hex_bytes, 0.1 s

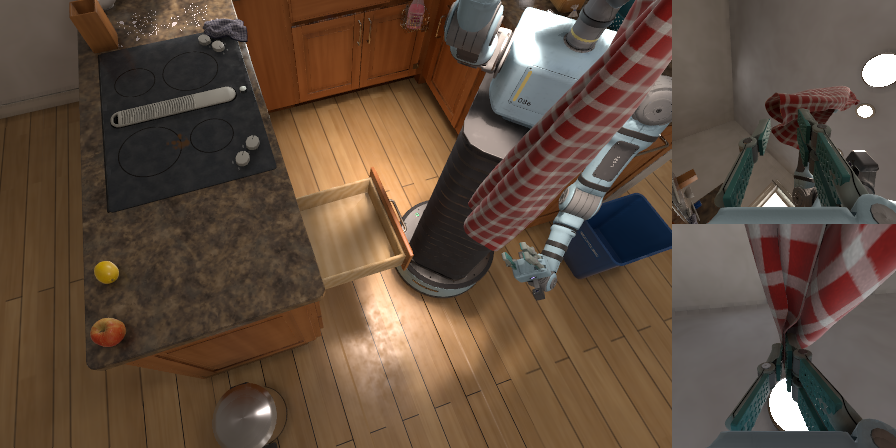R 351 116 420, 49 -34 -80, 85 0 52, 3. L 449 856 333, -65 -76 2, 76 -65 4, 34. Camera 1970, 0 90 44, 100 0 0

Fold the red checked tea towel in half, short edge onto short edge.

800800800800800800FF47D37C286E7E17EE7D5B6E
